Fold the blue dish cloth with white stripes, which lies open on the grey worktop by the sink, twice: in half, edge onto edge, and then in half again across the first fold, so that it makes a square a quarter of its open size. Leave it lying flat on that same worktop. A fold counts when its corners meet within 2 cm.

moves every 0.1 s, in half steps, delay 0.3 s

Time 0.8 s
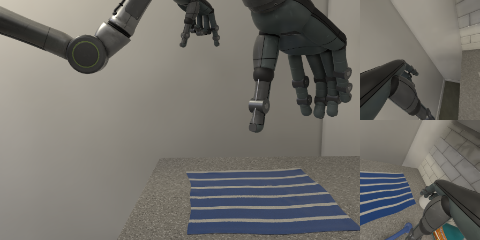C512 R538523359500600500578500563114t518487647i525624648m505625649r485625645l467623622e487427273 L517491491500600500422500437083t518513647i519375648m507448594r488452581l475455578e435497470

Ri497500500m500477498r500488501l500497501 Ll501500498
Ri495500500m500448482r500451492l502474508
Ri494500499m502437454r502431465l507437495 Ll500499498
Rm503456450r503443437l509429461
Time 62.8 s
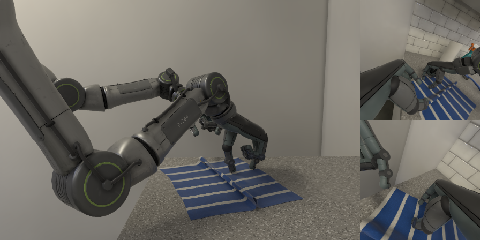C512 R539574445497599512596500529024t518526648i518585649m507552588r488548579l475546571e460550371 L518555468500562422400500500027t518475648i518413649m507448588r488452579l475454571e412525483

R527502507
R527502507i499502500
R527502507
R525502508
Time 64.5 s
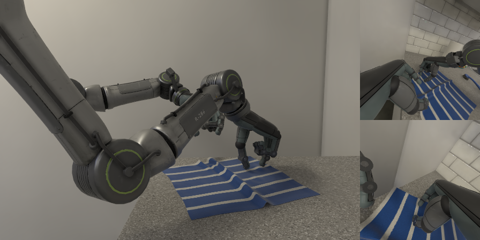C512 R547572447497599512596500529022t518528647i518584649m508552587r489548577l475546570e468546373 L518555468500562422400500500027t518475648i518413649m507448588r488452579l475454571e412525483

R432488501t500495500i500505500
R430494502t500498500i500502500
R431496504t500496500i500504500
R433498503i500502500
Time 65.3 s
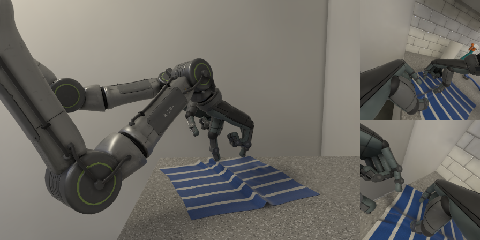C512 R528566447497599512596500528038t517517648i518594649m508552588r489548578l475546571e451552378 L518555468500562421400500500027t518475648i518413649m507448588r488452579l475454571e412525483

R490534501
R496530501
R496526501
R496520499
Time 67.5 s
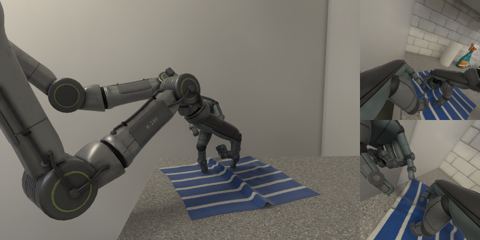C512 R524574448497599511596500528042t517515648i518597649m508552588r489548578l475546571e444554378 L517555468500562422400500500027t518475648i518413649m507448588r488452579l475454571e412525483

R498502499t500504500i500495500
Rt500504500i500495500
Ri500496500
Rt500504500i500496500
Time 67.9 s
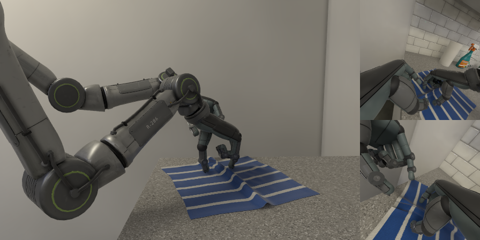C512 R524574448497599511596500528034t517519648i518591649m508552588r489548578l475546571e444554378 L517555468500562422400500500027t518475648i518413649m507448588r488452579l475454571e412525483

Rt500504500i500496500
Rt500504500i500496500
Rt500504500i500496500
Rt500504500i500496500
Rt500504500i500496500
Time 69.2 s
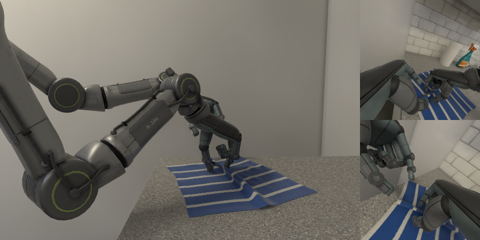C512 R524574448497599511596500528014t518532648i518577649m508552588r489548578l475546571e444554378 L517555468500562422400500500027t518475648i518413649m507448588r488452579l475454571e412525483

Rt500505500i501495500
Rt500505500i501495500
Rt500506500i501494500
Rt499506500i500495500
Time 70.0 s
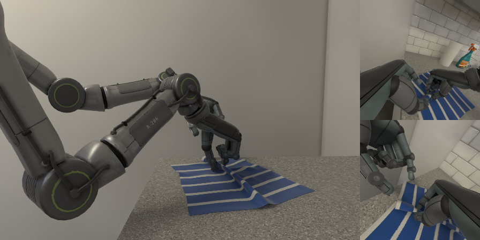C512 R524574448497599511596500528000t518544649i519565650m508552588r489548578l475546571e444554378 L517555468500562422400500500027t518475648i518413649m507448588r488452579l475454571e412525483

Rt501512496i502488496m500500498r500500499l500500499
Rt502521492i504478492m500500496r500500496l501500497
Rt503527489i505473488
Rm500500496r500500496l501501497
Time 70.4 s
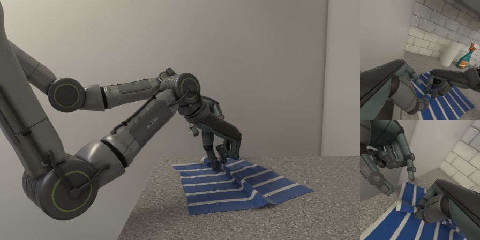C512 R524574448497599511596500528000t518546649i519563650m508552588r489548578l475546571e444554378 L517555468500562422400500500027t518475648i518413649m507448588r488452579l475454571e412525483

Rt503528489m500500496r500500497l501501497
Ri505474488m500500496r500500497
Rm500500496r499500497l500500497
Rm500500496r499501497l500500497
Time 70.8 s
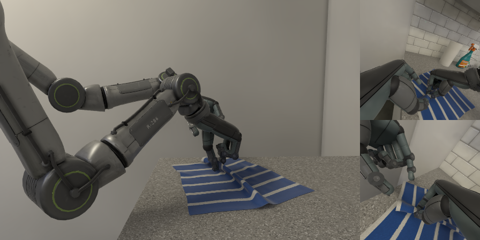C512 R524574448497599511596500528000t518546649i520562650m508552583r489548574l475547567e444554378 L518555468500562422400500500027t518475648i518413649m507448588r488452579l475454571e412525483

Rm500500496r500501497
Rm500501497r500501497l500501498
Rr500501498l500501498
Rm500502499r499501498
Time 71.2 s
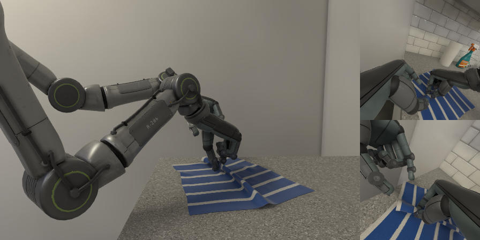C512 R524574448497599511596500528000t518547649i520562650m508552578r488548570l475547563e444554378 L517555468500562422400500500027t518475648i518413649m507448588r488452579l475454571e412525483

Rm500501499r499502499l500501499
R498500499
R498492499500502500500r500502499
R498488501502506499500l500501500
R497486503502510499500
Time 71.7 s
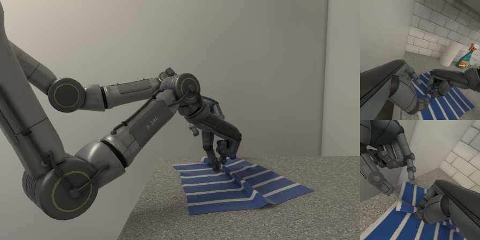C512 R524574448497599511596500528000t518547649i520562650m508554575r488550567l474549561e444554378 L517555468500562422400500500027t518475648i518413649m507448588r488452579l475454571e412525483

R497486505504514501500
R495488505504516501500
R497490505504518501500
R497490505502518499500
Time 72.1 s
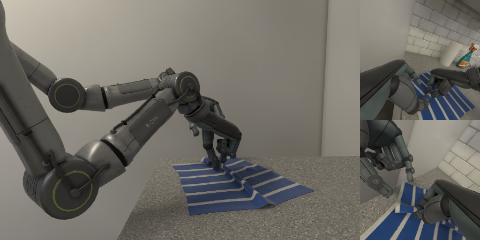C512 R524573448497599513597500523000t518547649i520562650m508554575r488551567l474550561e444554379 L518555468500562422400500500027t518475648i518413649m507448588r488452579l475454571e412525483

R498488507502518499500
R498484509502518499500
R496478509504516501500
R496474509504516501500
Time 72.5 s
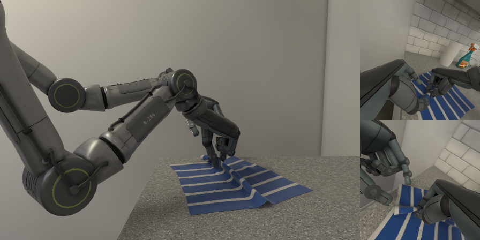C512 R524571449498599515599500514000t518547649i520562650m508554575r488551567l474550561e442553382 L518555468500562422400500500027t518475648i518413649m507448588r488452579l475454571e412525483

R496476509502512499500
R497484505500508500500
hold
R498496501500502500500
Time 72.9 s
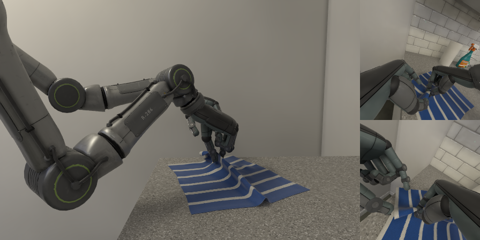C512 R524568451499599517600500505000t518547649i520562650m508554575r488551567l474550561e442552385 L518555468500562422400500500027t518475648i518413649m507448588r488452579l475454571e412525483

hold
hold
hold
R496486501 L495494505t500501500i499499500
R497476503 L493490512t500502500i499498500
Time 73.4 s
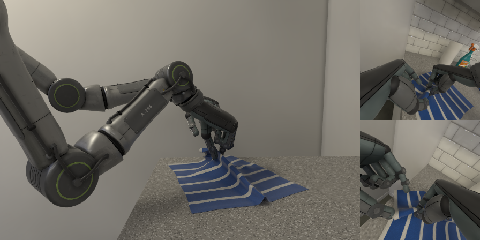C512 R524567451499599517600500503000t518547649i520562650m508554575r488551567l474550561e442552386 L518555468500562422400500500027t518475648i518413649m507448588r488452579l475454571e412525483

R497466503 L491488519
R495466503 L489488521t500502500
R494464502 L489488521i500499500
R494466502 L491488519
R496474501 L493490514
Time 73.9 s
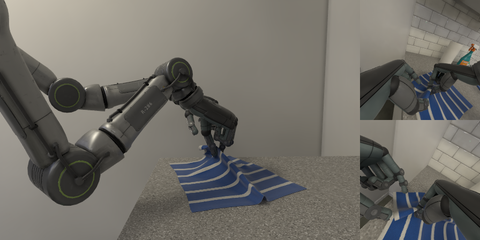C512 R523564452499599517600500503000t518547649i520562650m508554575r488551567l474550561e443551388 L517554470500562422400500500029t518477648i518411649m507448588r488452579l475454571e411525485

hold
hold
hold
hold
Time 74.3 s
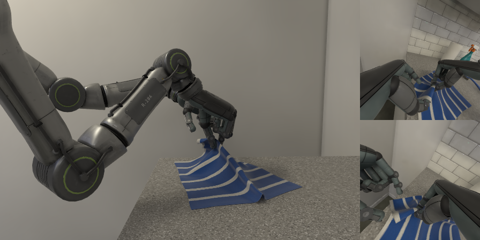C512 R523559452499599517600500503000t518547649i520562650m508554575r488551567l474550561e444550389 L516552473500562422400500500030t518478648i518411649m507448588r488452579l475454571e411525487

R493508498500496500500
R488520495500492500500
R483530492500488500500
R483532490500486500500
R481532491502484499500
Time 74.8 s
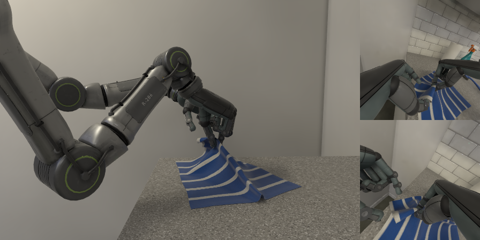C512 R523560452499599517600500504000t518547649i520562650m508554575r488551567l474550561e444551389 L516552473500562422400500500030t518478648i518411649m507448588r488452579l475454571e411525487

R481534491500486500500
R481532492502486499500
R483530492500488500500
R488520495t502517493i503483493m500499503r500499502l501499502
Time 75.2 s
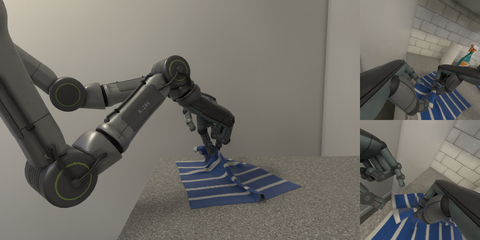C512 R520565450498599517599500512000t518547649i520562650m508554575r488551567l474550561e440553385 L516552473500562422400500500030t518478648i518411649m507448588r488452579l475454571e411525487

Rt501499498i500503499m500499507r500499505l501498506
Rt500487499i498516499m500497510r500496508l501498506
Rt500484500i498519500m500499509r500498509
Rm500501505l500500502
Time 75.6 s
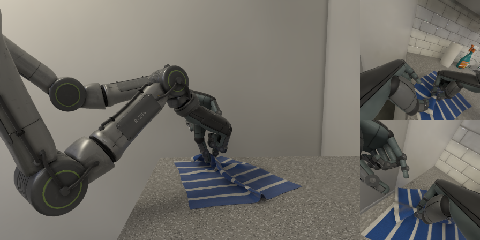C512 R518570449497599517598500518000t518546648i520562650m508553577r488550568l474549562e437554382 L516552473500562422400500500030t518478648i518411649m507448588r488452579l475454571e411525487

Rt500495500i500505500m500500503r500500503l500500502
Rm500500502r500500501l500500502
Ri500499500r500500501l500500502
hold
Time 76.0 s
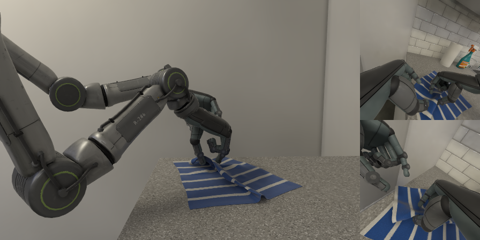C512 R518570449497599517598500518017t518531648i518581649m508552587r488548578l474548568e437554382 L516552473500562422400500500030t518478648i518411649m507448588r488452579l475454571e411525487

Rl501499501
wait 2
R498486501l500499501
R500474500t500499501i500501500
R509460496
R516452492500498500500t500498500i500502500
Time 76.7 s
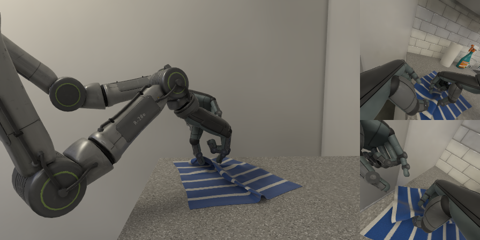C512 R518570449497599517598500518017t518531647i518580649m508552588r488548579l475547570e437554382 L516552473500562422400500500030t518478648i518411649m507448588r488452579l475454571e411525487

R524448488t500498500i500503500
R527444487t500499500i499501500
R528446488t500497500i499502500
R524454490i500502500
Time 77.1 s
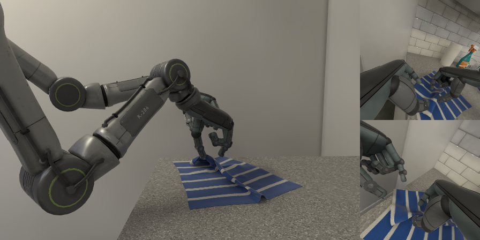C512 R520563448497599517598500518020t518529648i518582649m508552589r488548579l474546571e443553382 L516552473500562421400500500030t518478648i518411649m507448588r488452579l475454571e411525487

R515468494
hold
hold
hold
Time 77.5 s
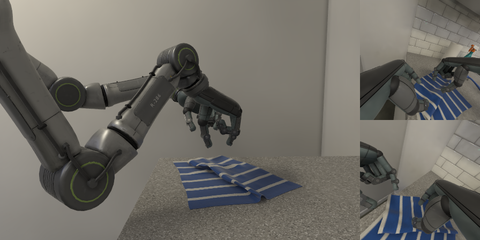C512 R525556447496599517598500519024t517527648i518584649m508552589r488548579l474546571e452551380 L516552473500562422400500500030t518478648i518411649m507448588r488452579l475454571e411525487

hold
R507508513t500503500i499498500
R517518525498498499500t501506500i500494500
R524526537496498499500t500506500
R527528540495498497500t500506500i500493500
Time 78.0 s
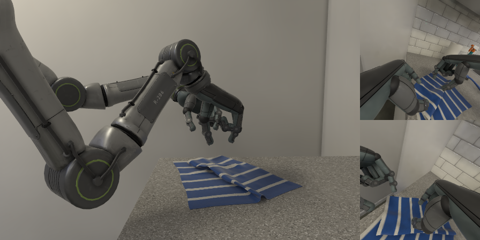C512 R525555447496599517598500519024t517527648i518585649m508552589r488548579l474546571e453551380 L516552473500562422400500500030t518478648i518411649m507448588r488452579l475454571e411525487

R528528542495498497500t500507500i500494500
R528528542495496497500t500504500i500494500
R525530541t500504500i501494500
R524532537498496499500t500504500i501494500
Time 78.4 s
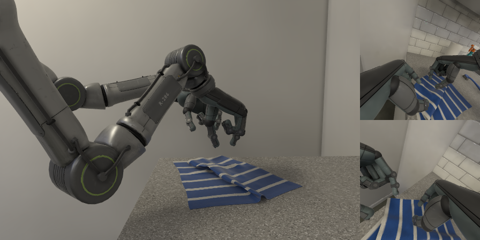C512 R529559452496599514598501520013t518534648i518577650m508552588r488548579l474546571e455549384 L516552473500562422400500500030t518478648i518411649m507448588r488452579l475454571e411525487

R517538526498498499500t500505500i501494500
R508542516t500505500i501494500
R502540508t500505500i501494500
R499538502t499505500i500494500
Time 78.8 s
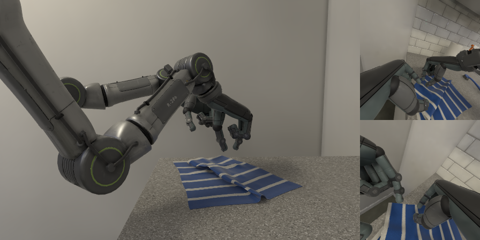C512 R534565458497599512598501522003t518540648i519570650m508552588r488548579l474546571e458547388 L516552473500562422400500500030t518478648i518411649m507448588r488452579l475454571e411525487

R498530501t500505500
R498526499t500505500
R498516499t501504499i501496499
Rt500504499m500500498r500500498l501501498
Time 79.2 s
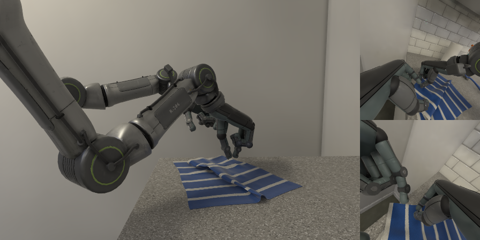C512 R535572460497599511598501522000t518546648i520563650m508552588r488548579l474546571e456547387 L516552473500562422400500500030t518478648i518411649m507448588r488452579l475454571e411525487

Rt501510497i502489497m500500497r500500497
Rt502518493i503481492m500500496r500500496l501500497
Rt503526489i505474488m500500496r500500496l500500497
R498502499i503474488m500500496l501500497
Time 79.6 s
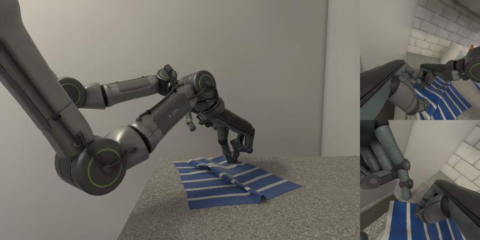C512 R535574460497599512598500522000t518547649i520561649m508552587r488548578l475547570e455548387 L516552473500562422400500500030t518478648i518411649m507448588r488452579l475454571e411525487

Rm500500496r500500497l501501497
Rm500500496r500500497l501501497
Rm500500496r500501497l500501497
Rm500500496r500501497l500500497
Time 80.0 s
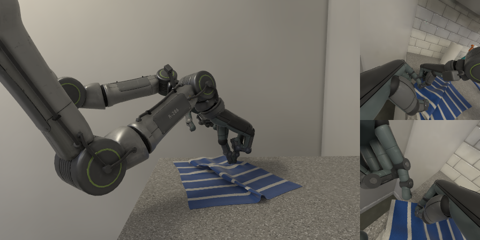C512 R535574460497599512598500522000t517549648i520560649m508552582r488548573l475547566e455548387 L516552473500562421400500500030t518478648i518411649m507448588r488452579l475454571e411525487

Rr500501497l500501498
Rm500501498l500501498
Rm500501498r499501498
R498502499m500502498r499502499l500501499
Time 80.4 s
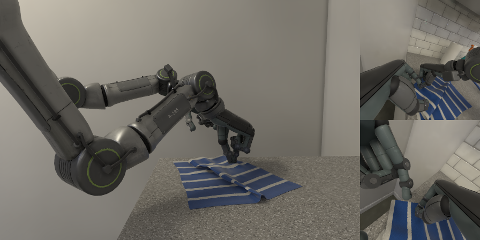C512 R535574460497599512598500522000t517549648i520560649m508552577r489548569l475548562e455548387 L516552473500562422400500500030t518478648i518411649m507448588r488452579l475454571e411525487

R508502498500502500500m500501499r499502499
R522502498500504500500r500502499
R535502499500506500500
R541502499500506500500
R543502497500508500500
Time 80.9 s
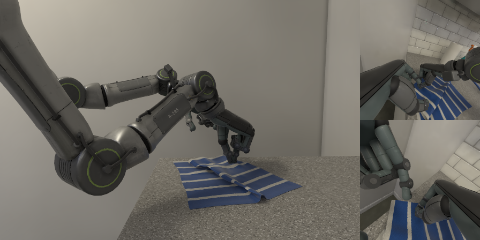C512 R536574460497599512598500522000t517549648i520559649m508554574r488550567l474550561e457547387 L516552473500562422400500500030t518478648i518411649m507448588r488452579l475454571e411525487

R542500495
R540500496500508500500
R542500495
R542502493499508498500
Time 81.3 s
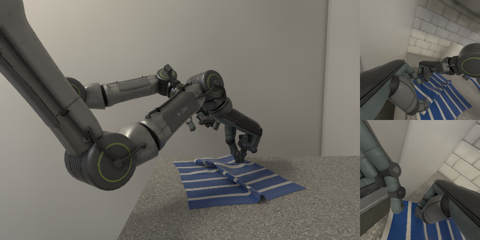C512 R542574460497599512598500518000t517549648i520559649m508554574r488551567l474550560e463545387 L516552473500562422400500500030t518478648i518411649m507448588r488452579l475454571e411525487

R539502492
R537500490499506498500
R537500490500506500500
R537500490500506500500
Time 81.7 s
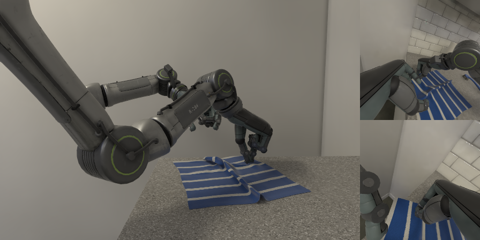C512 R549574460498599512599500515000t517549648i520559649m508554574r488551567l474550560e468542387 L516552473500562422400500500030t518478648i518411649m507448588r488452579l475454571e411525487

R535500491500506500500
R525500491
hold
hold
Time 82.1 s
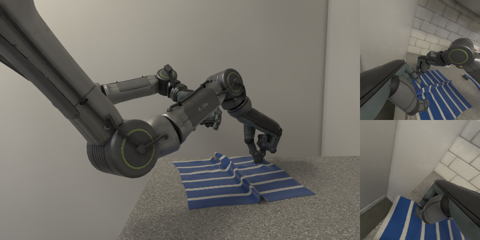C512 R555574458498599512599501512000t517549648i520559649m508554574r488551567l474550560e473540386 L516552473500562422400500500030t518478648i518411649m507448588r488452579l475454571e411525487

hold
hold
hold
R496486499
R491472498t504524490i505475488
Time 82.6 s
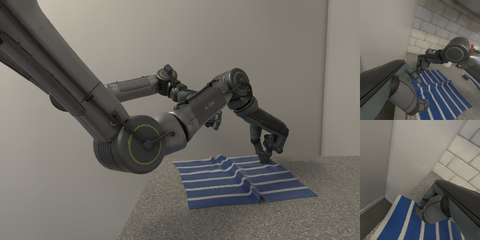C512 R558574458498599512599500510000t517549648i520559649m508554574r488551567l474550560e474539386 L516552473500562422400500500030t518478648i518411649m507448588r488452579l475454571e411525487

R476456494t503517494i503483493m500499503r500499502l501499502
R458450488502500499500t502509498i501494498m500498508r500499505l501499504
R436458478506500500500t502498500i499506501m500499508r500496508l501497507
R423472468509498502500t501500500i499503500m500499509r500498509l501498508
R418484464511496501500t501497500i499505500m500500507r500499506l500499505
